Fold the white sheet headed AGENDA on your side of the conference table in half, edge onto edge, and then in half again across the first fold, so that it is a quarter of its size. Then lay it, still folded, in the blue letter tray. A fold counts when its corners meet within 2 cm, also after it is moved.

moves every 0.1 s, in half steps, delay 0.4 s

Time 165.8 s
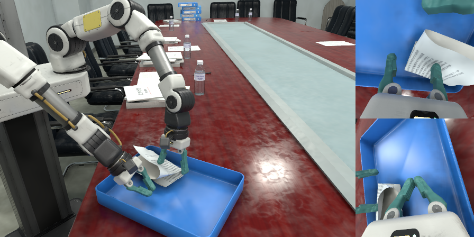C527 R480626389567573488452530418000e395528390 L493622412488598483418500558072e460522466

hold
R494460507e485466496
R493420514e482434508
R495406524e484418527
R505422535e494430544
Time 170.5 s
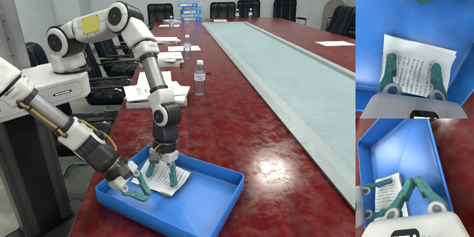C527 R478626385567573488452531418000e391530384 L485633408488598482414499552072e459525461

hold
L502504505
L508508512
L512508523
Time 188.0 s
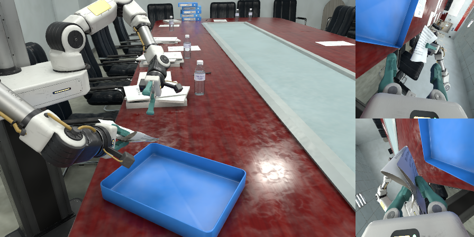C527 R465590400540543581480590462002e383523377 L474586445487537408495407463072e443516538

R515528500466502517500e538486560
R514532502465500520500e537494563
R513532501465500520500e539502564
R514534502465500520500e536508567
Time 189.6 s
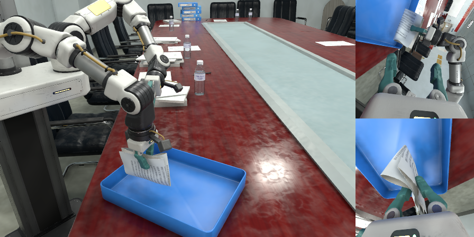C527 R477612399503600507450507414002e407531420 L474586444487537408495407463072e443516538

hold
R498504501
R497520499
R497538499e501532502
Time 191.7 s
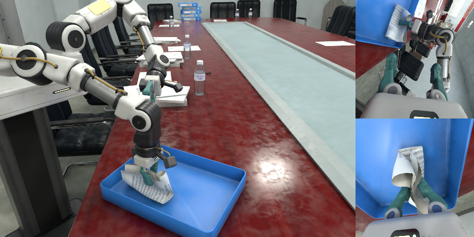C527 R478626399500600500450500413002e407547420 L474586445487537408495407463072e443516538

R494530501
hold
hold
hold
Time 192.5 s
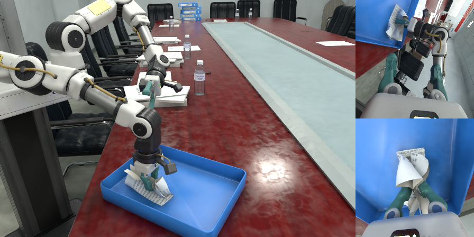C527 R478630399501600500450501413002e406553418 L474586445487537408495407463072e443516538

hold
R495490498
R495462498
R498444501
R498442505
R498442505
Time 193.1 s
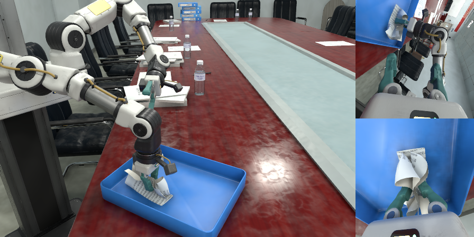C527 R478631399501600500450500413002e406553418 L474586445487537408495407463072e443516538

R500448504
R499466503
hold
hold
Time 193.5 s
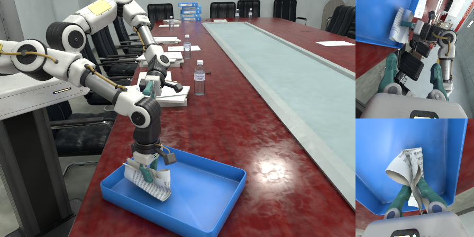C527 R478622399500600500450500413002e407543422 L474586444487537408495407463072e443516538

hold
hold
hold
R502504510514500492500
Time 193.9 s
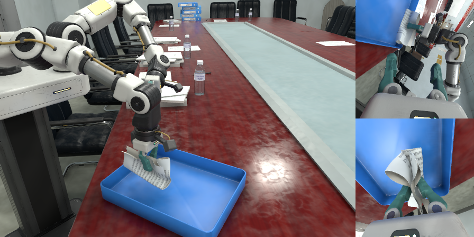C527 R478614400500600500450500413002e407537424 L474586444487537408495407463072e443516538

R504508520526500484500
R504510524535500480500
R504510524535500480500
R504512524537500479500
R506514528537500479500
R507518530537500479500
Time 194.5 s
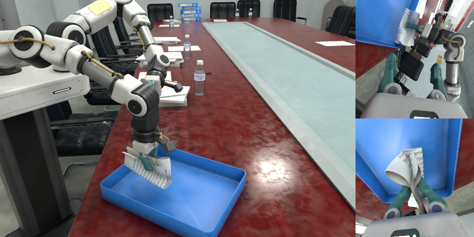C527 R479615402505600509450510414002e407536423 L474586444487537408495407463072e443516538

R508520534534500478500
R509524535536500477500
R507526536537500479500
R511528539537500479500
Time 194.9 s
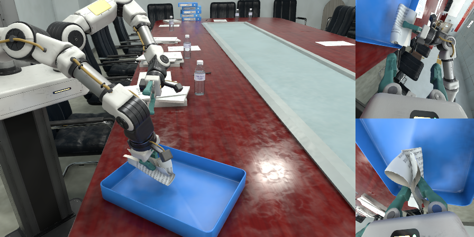C527 R480617407518593532454537420002e406533417 L474586444487537408495407463072e443516538

R512532543535500480500
R512538547535500480500
R511542545533502481500
R509530529522502486500
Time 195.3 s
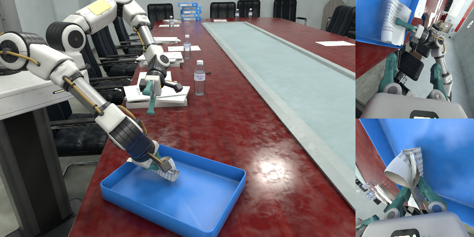C527 R482622414530579553461561431002e406537411 L474586444487537408495407463072e443516538

R501516513
hold
hold
hold
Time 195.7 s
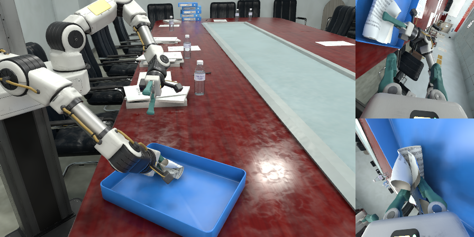C527 R485628423540560570470580448002e404552407 L474586444487537408495407463072e443516538

hold
hold
hold
hold
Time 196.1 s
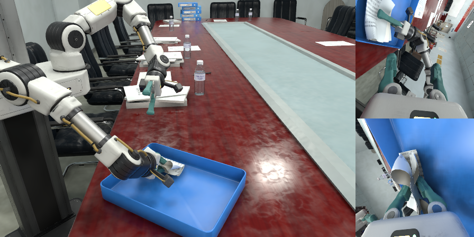C527 R486630424542555572472583452002e403555407 L474586444487537408495407463072e443516538

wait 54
R505506506495498504500
R512504512494498505518
R509500511
R501494502496500502540
R497486497498500501540
R496482495500500500540
R495488498500500500528
hold
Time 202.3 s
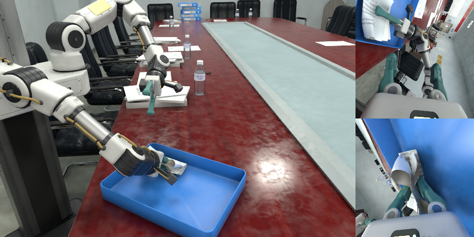C527 R488629426540558571471581450002e403558409 L474586444487537408495407463072e443516538

R498500501
hold
hold
hold
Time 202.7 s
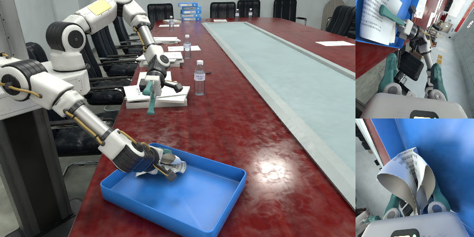C527 R487627425540558570471581449046e404552408 L474586444487537408495407463072e443516538

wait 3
R499500498
hold
R499502498
hold
hold
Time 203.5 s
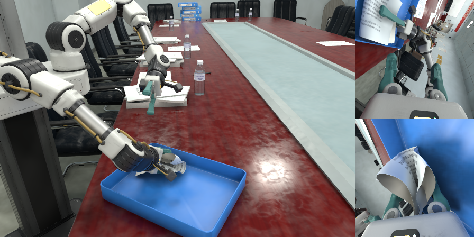C527 R487627425540559570471581449046e404552408 L474586444487537408495407463072e443516538

hold
R498492501500500500526
R497486499
R490488487498500501500
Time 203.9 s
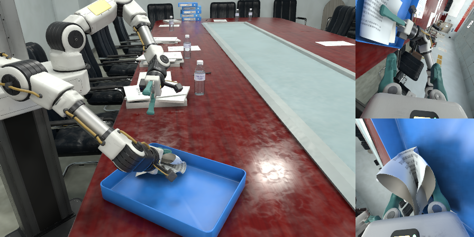C527 R488627425540559570471581449046e404553408 L474586444487537408495407463072e443516538

R482498473496500502500
R480500465496500502500
R477502464495500502500
R477502462491500504500
R474504461488500508500
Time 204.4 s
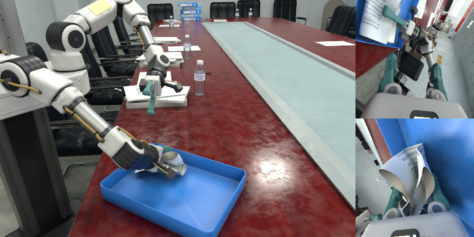C527 R487625424540559570471581449060e405550408 L474586444487537408495407463072e443516538

R475502459484500509500
R475500459484500509500
R471486460484500509500
R469472459484500509500
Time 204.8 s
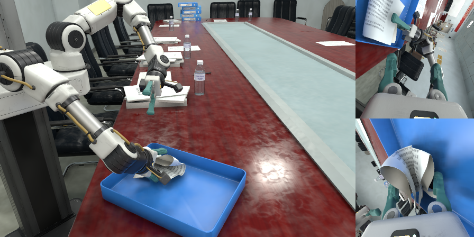C527 R483625417539563567469578446072e404545406 L474586444487537408495407463072e443516538

R466462458484500509500
R469464459486500508500
R480478474492498506500
R491492491
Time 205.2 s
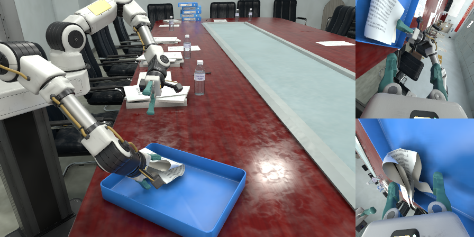C527 R478624409535571560464570438072e404539405 L474586444487537408495407463072e443516538

hold
R498500501
hold
hold
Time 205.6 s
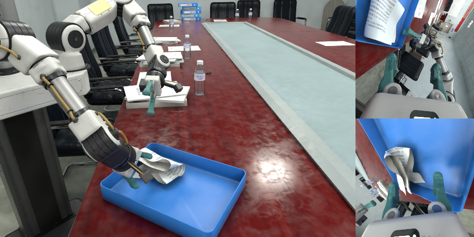C527 R472618401531578554461562432072e403529406 L474586444487537408495407463072e443516538

L500506496502512490500
L502512490504522481500
L504514485505528476500
L502514486504528474500
L501514487506528473500
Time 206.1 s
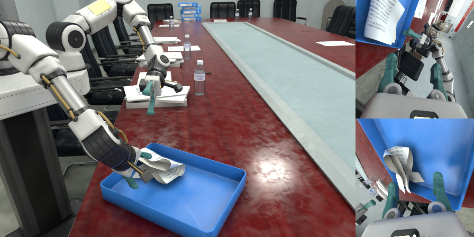C527 R472617401531579554461562432072e403529406 L474586444487537408495407463072e443516538

L501514487506528473500
L502514486506528475500
L503516488506528475500
L503514488506528473500
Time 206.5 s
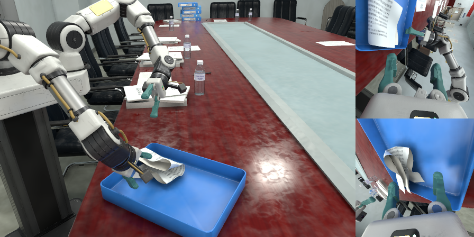C527 R472618401531579554461562432072e403529406 L475588442477542412475410463072e448516534

L503514488504528474500
L503514488504528474500
L503514488506528475500
L503514488506526475500
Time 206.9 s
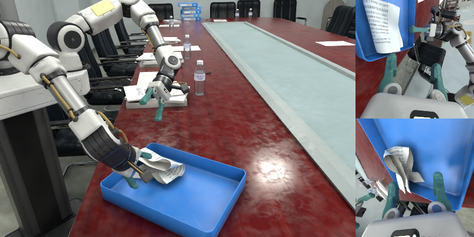C527 R472618401531579554461562432072e403529406 L476591439469550419453418467072e452516528

L503514488506526473500
L503514488506528473500
L503514488506528473500
L503514488505528476500
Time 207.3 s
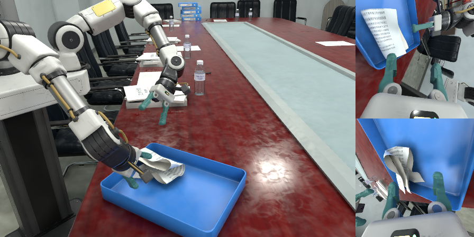C527 R472618401531579554461562432072e403529406 L477594437463559428434429476072e456516522

L505514487504528474500
L505514487506528473500
L503514488506528473500
L503514488506528473500
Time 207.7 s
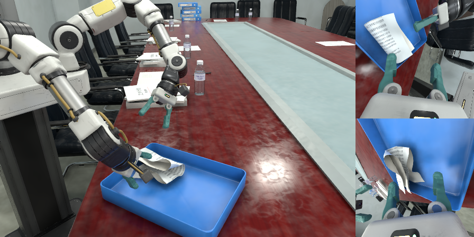C527 R472618401531579554461562432072e403529406 L478596434462568438419443488072e459515516

L505514487506528475500
L506514489506526475500
L506514489504526474500
L505512487504528474500
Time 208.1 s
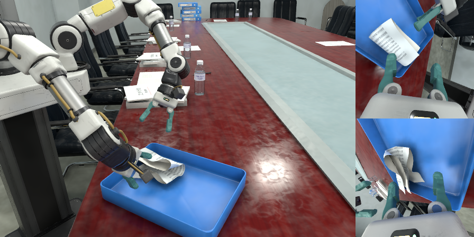C527 R472618401531579554461562432072e403529406 L480599431463577447409459504072e460514509

L505512487506528473500
L505514487506528473500
L506516489505528476500
L505520487505526476500
